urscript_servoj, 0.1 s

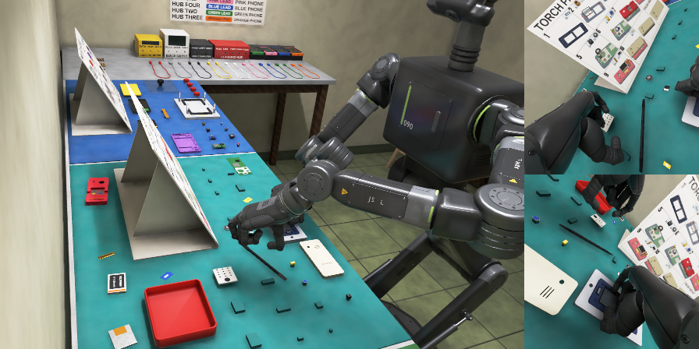R joints 37 7 -56 108 -2 -104 52, 439 2 9, 3 -10 -99, 100 0 3, 19, tips 17 23 107, 17 68 108, 7 44 68, -10 41 61, -21 40 55. L joints 82 40 -87 89 71 -51 19, 572 129 66, 0 0 -100, -82 58 0, 30, tips 16 -16 108, 16 -79 108, 6 -43 74, -10 -40 66, -21 -39 59. Torso joints 280. Base. Camera 908 789 634, -39 -79 -47, -91 39 12
servoj([0.6510, 0.1228, -0.9785, 1.8904, -0.0355, -1.8085, 0.9140]) # right
rq_move(206) # right
set_thumb([0.017, 0.023, 0.107]) # right
set_index([0.017, 0.068, 0.108]) # right
set_middle([0.007, 0.044, 0.068]) # right
set_ring([-0.010, 0.041, 0.061]) # right
set_little([-0.021, 0.040, 0.055]) # right
servoj([1.4274, 0.6950, -1.5117, 1.5603, 1.2330, -0.8835, 0.3243]) # left
rq_move(175) # left
set_thumb([0.016, -0.016, 0.108]) # left
set_index([0.016, -0.079, 0.108]) # left
set_middle([0.006, -0.043, 0.074]) # left
set_ring([-0.010, -0.040, 0.066]) # left
set_little([-0.021, -0.039, 0.059]) # left
set_torso([0.280])
set_base([0.000, 0.000, 0.0000])

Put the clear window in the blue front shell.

servoj([0.6498, 0.1241, -0.9793, 1.8899, -0.0363, -1.8068, 0.9144]) # right
rq_move(202) # right
set_thumb([0.016, 0.021, 0.107]) # right
set_index([0.017, 0.070, 0.108]) # right
rq_move(174) # left
set_base([0.000, 0.000, 0.0001])
